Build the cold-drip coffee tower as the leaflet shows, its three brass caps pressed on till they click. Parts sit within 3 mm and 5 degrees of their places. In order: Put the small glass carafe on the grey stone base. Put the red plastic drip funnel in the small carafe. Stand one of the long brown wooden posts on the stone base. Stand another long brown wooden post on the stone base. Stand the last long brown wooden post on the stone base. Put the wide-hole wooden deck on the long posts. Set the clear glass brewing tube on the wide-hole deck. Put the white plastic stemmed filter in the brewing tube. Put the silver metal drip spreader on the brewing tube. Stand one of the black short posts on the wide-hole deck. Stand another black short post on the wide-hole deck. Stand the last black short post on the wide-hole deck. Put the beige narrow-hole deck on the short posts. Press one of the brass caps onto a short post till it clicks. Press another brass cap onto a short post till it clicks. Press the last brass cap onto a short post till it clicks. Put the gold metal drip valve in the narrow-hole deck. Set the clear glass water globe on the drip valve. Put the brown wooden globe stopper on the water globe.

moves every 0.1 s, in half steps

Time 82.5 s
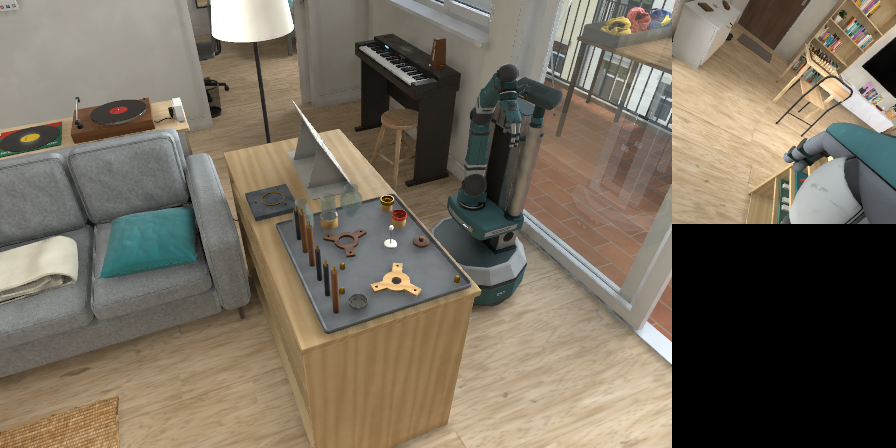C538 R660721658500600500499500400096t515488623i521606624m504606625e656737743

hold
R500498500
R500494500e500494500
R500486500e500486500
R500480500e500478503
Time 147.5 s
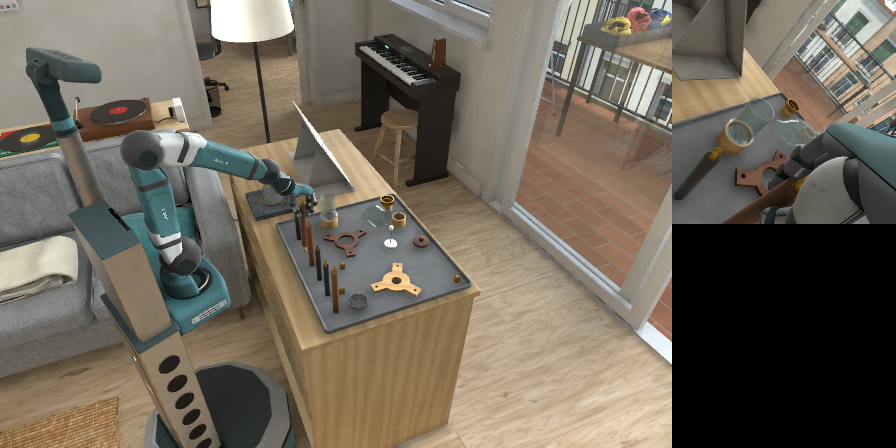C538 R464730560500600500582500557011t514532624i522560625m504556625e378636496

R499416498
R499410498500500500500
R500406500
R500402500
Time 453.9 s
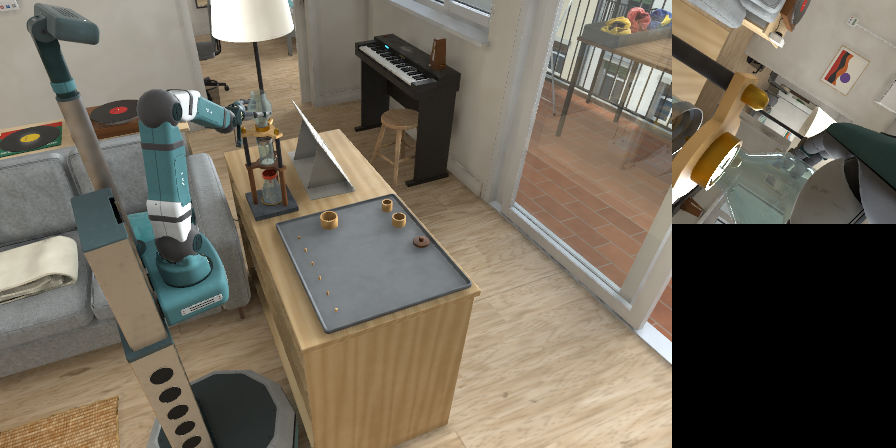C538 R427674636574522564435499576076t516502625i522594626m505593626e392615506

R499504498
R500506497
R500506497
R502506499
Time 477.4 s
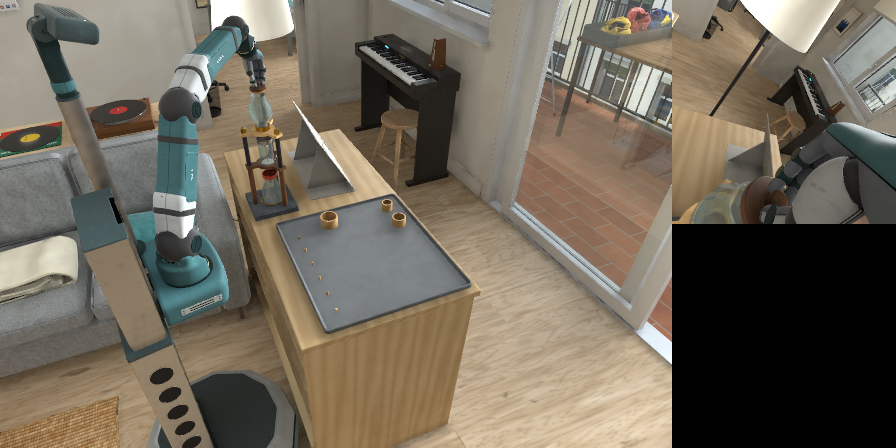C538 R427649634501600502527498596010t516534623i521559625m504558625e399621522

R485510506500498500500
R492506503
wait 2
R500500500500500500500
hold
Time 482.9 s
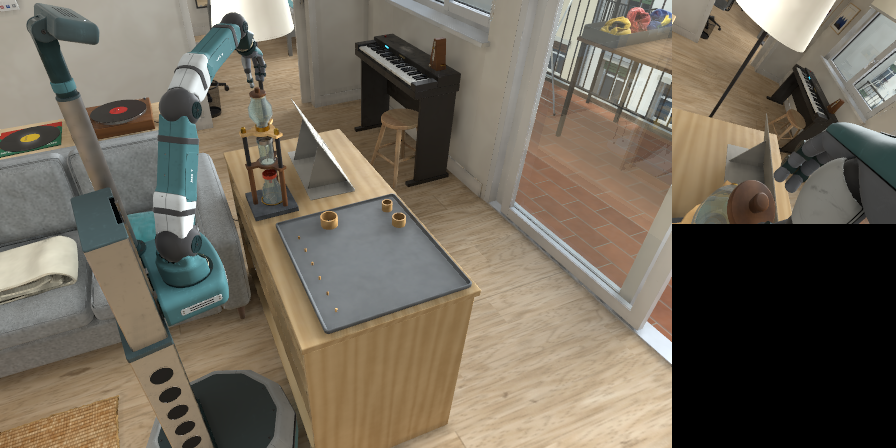C538 R427647633500600502529499596042t515518624i521576626m504576625e399621522

R507492461499502498500
R508494453t500497500i500503500m500503500
R511496446502504499500
R512498440502506499500t500495500i500505500m500505500
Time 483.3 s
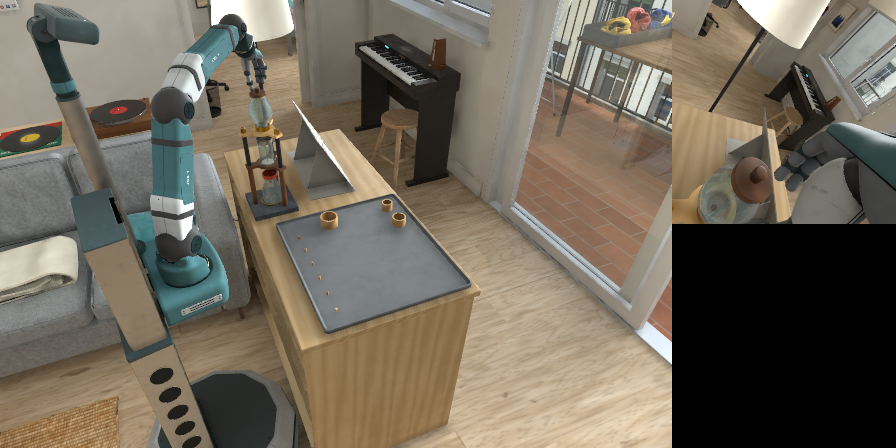C538 R428646624501600502531498595046t515517624i521578626m504578625e397617512

R513500435502506499500t500490500i500509500m500509500
R512498433502506499500t500495500i500505500m500505500
R513498435502508499500t500486500i500513500m500513500
R513496435500508500500t501495500i500504500m500504500
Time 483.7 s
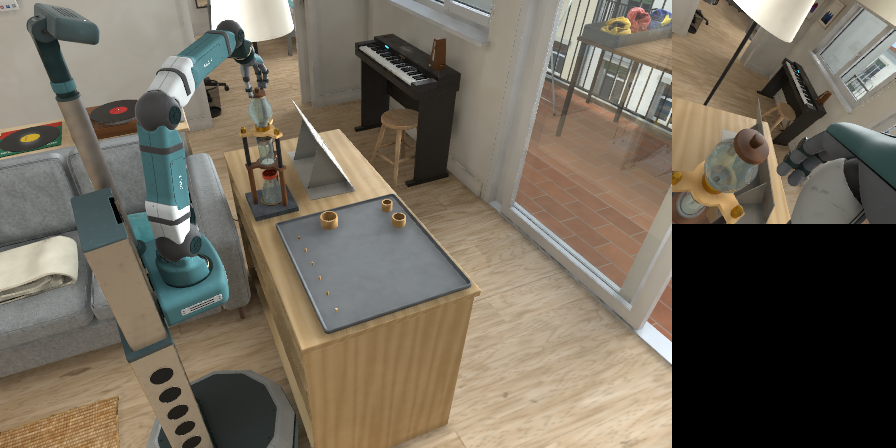C538 R431646611501600504535496594062t515508625i521586626m504586625e393614499

R513496442500506500500t501485500i500514500m500514500
R512498448500506500500t500494500i500505500m500506500
R511500456500506500500t500488499i499509500m500513500
R508498463500504500500i500506499m500507500
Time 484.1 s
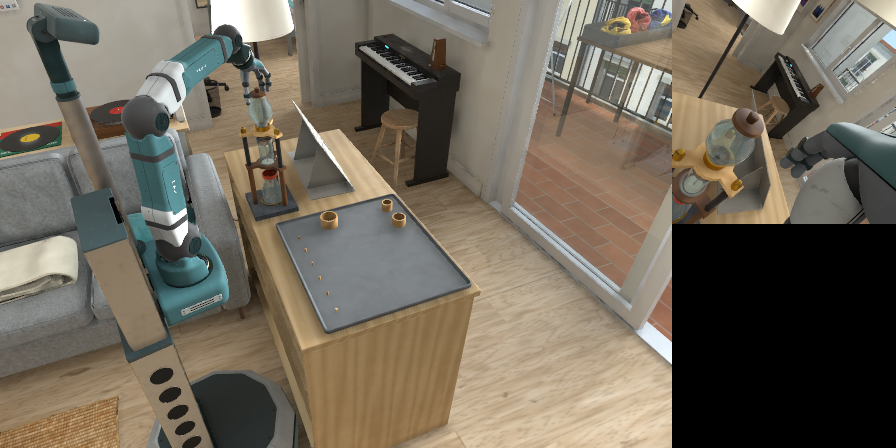C538 R433645600502600505540495592087t515496625i521597626m504598626e390613489

R507498471500504500500t500492498i500509498m500509500
R505500479
R504500488
R502500496
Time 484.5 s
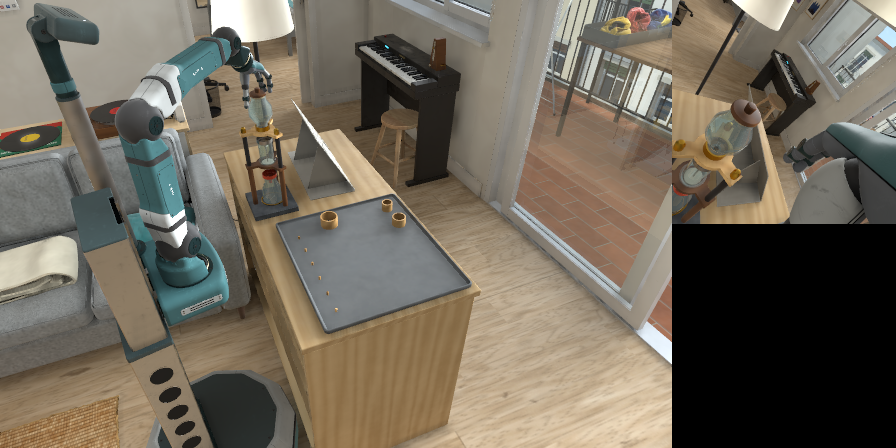C538 R433645595502600505541495591096t515488623i521605624m504606626e388613486

hold
R500500500500500500500
R502500499
hold
hold
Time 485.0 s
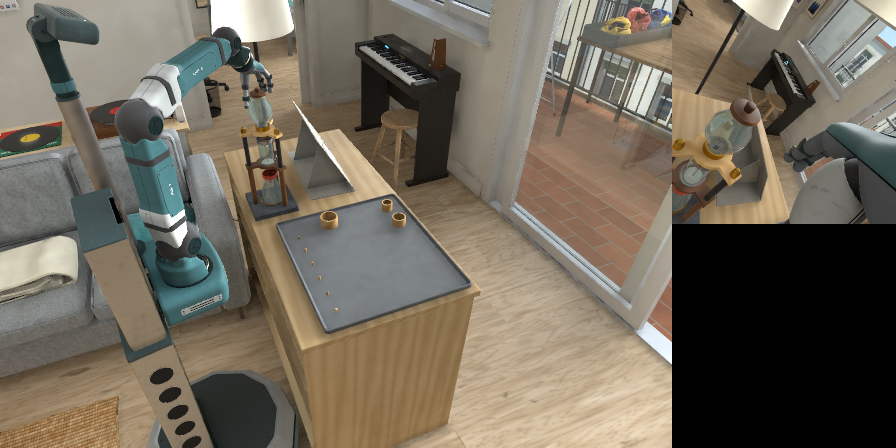C538 R434645595502600505541495591096t515488623i521606624m504606626e388613486

hold
hold
hold
hold
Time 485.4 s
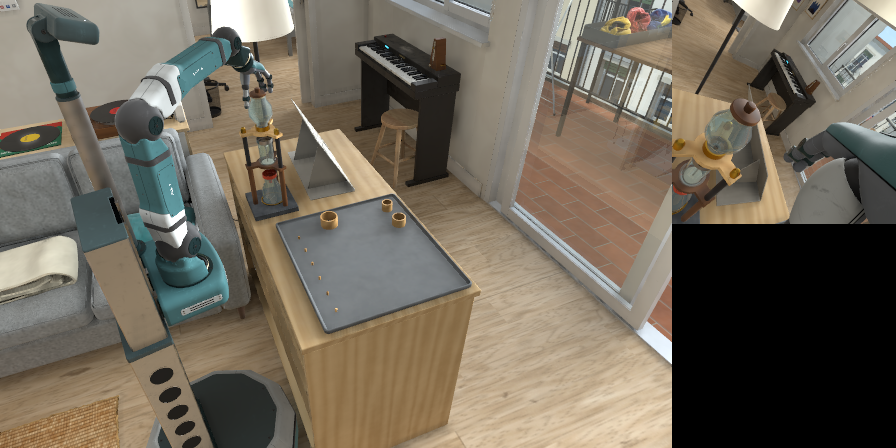C538 R434645595502600505541495591096t515488623i521606624m504606626e388613486

hold
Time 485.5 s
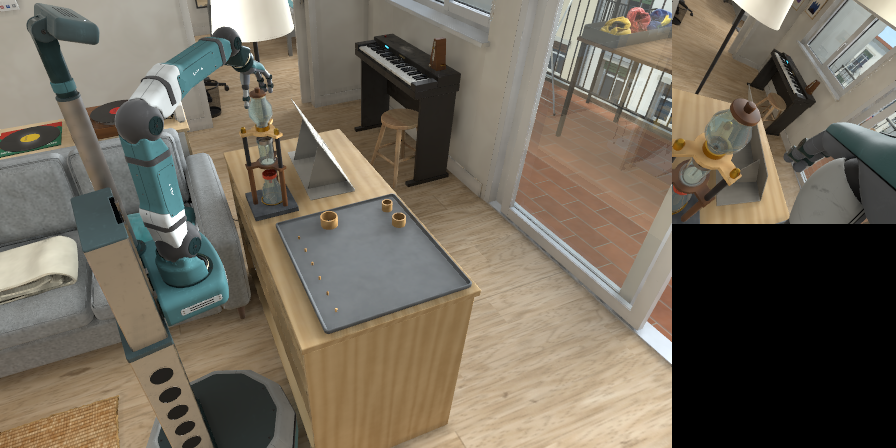C538 R434645595502600505541495591096t515488623i521606624m504606626e388613486

hold
hold
hold
hold
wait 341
done
